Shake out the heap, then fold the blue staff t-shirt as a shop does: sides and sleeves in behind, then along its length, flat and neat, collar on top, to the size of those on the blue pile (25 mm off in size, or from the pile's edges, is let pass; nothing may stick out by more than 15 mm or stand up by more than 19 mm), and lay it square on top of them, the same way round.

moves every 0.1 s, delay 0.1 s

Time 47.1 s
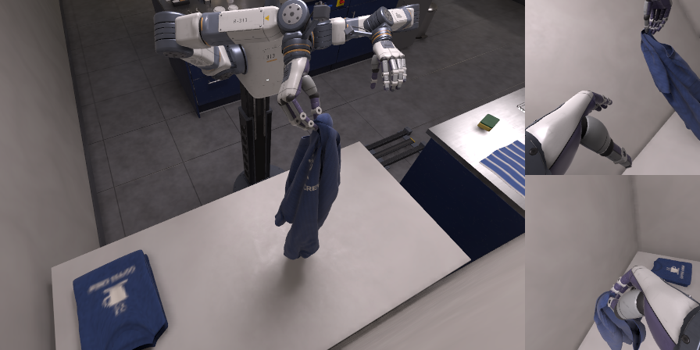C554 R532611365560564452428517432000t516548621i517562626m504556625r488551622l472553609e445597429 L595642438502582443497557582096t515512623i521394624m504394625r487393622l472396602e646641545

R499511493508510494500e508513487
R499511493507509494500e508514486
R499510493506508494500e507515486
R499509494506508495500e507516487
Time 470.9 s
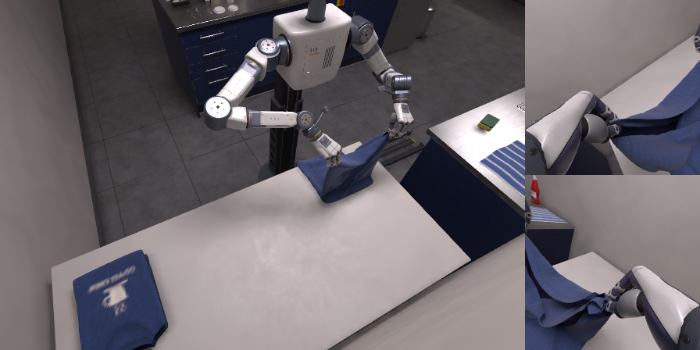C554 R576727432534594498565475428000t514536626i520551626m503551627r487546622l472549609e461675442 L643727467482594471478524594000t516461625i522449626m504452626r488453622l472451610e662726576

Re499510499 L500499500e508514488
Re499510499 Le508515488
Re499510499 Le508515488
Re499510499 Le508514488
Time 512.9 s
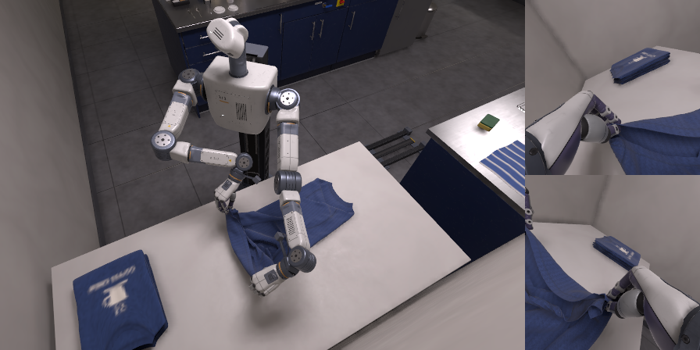C554 R465765393498594467427476436000t513536626i520551626m503551627r487546622l472549609e404713438 L495766321467594507581524553000t516460625i522449626m504452626r488453622l472451610e527733407

R499525499503491494500e483514508 L511525499504496496500
R498525499503491495500e483516509 L510524499504496496500
R495525498503491495500 L508525500505497496500
R493524497503491496500 L506523500504498496500
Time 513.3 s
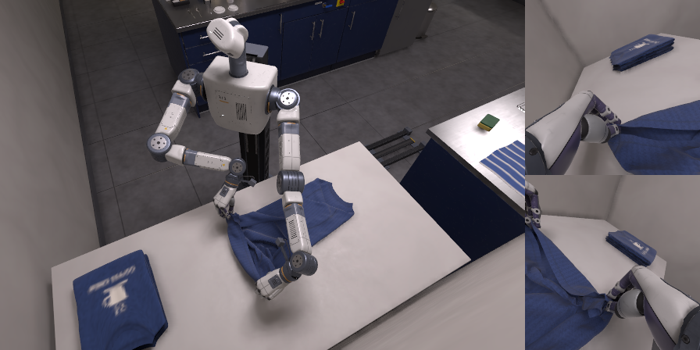C554 R465775392509596472435484426000t513536626i520551626m503551627r487546622l472549609e397719441 L500776320472595512579516559000t516460625i522449626m504452626r488453622l472451610e529733407

R491523497503492496500 L505522500503498497500
R491522497502493496500 L505521500503498497500
R491520497502494497500 L504518501503498497500
R493515498501495497500 L502513503
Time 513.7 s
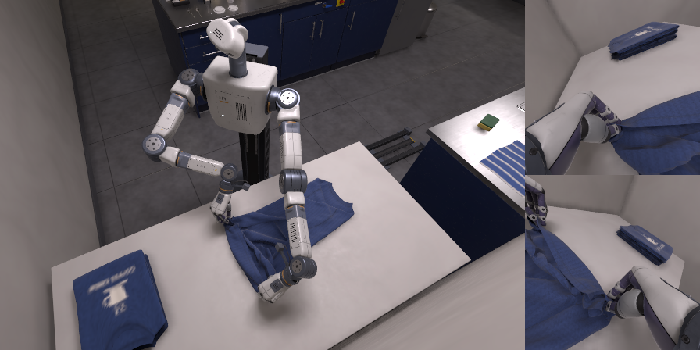C554 R462785391517596477443491419000t513536626i520551626m503551627r487546622l472549609e390723445 L502785321476596516578509562000t516460625i522449626m504452626r488453622l472451610e532726405

R496508499 L500508503501499499500
hold
L500500500
R500500500
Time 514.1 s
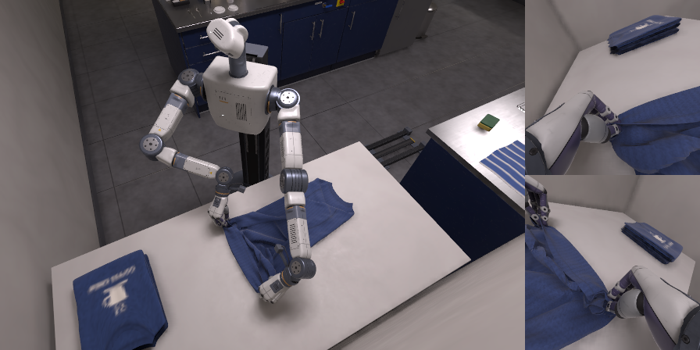C554 R460789391520596479446493416000t513536626i520551626m503551627r487546622l472549609e387725447 L503789322478596518577506563000t516460625i522449626m504452626r488453622l472451610e532727405

hold
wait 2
B501499500
B508493500
R500500500501500500500 B518482500
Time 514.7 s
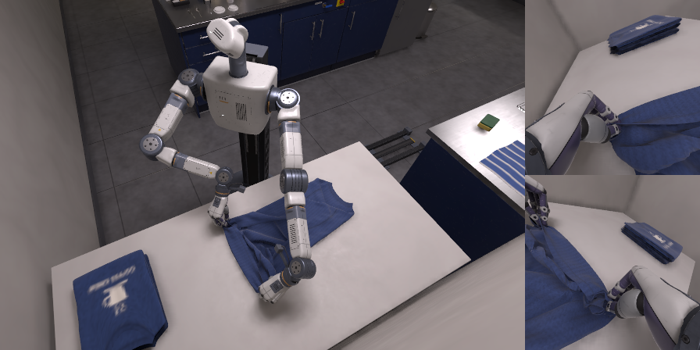C554 R460789391520596479446493416000t513536626i520551626m503551627r487546622l472549609e387725447 L503789322477596518577506563000t516460625i522449626m504452626r488453622l472451610e531727405

R498501498501500500500 B528471500
R495502498 B534465500
B534465500
L500500500 B529471501
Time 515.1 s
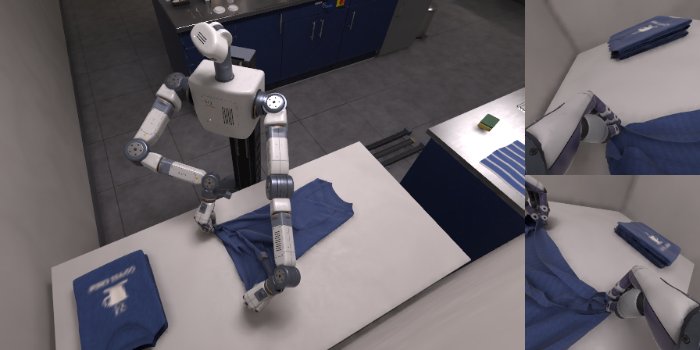C554 R443789383520596480446493416000t514536626i520551626m503551627r487546622l472549609e373725439 L486789313478596518577506563000t516460625i522449626m504452626r488453622l472451610e518727398

B518482501
B507493500
hold
hold
